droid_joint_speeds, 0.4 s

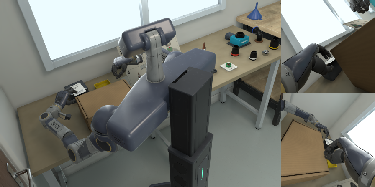R joints 71 66 -62 115 85 -70 -8, 462 -192 1030, 23 21 -95, 70 65 31, 0, tips 15 43 124, 24 51 125, 6 52 125, -10 41 61, -21 40 55. L joints 9 50 -21 39 109 -65 -93, 667 1 927, 29 -77 -57, -21 54 -82, 31, tips 15 -23 125, 24 -70 126, 6 -70 125, -10 -40 66, -22 -39 60. Torso joints 531. Base. Camera -434 565 1807, 55 -56 -62, -77 -63 -11

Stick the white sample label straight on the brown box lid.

[0.00, 0.00, 0.00, 0.00, 0.00, 0.00, 0.00, 1.00, 0.000, 0.000, 0.000, 0.000, 0.000, 0.000, 0.000, 0.000, 0.000, 0.000, 0.000, 0.000, 0.000, 0.000, 0.000, -0.21, 0.12, 0.07, -0.30, 0.06, 0.07, -0.18, 0.67, 0.000, 0.000, 0.000, 0.000, 0.000, 0.000, 0.000, 0.000, 0.000, 0.000, 0.000, 0.000, 0.000, 0.000, 0.000, 0.000, 0.000, 0.000, 0.000]
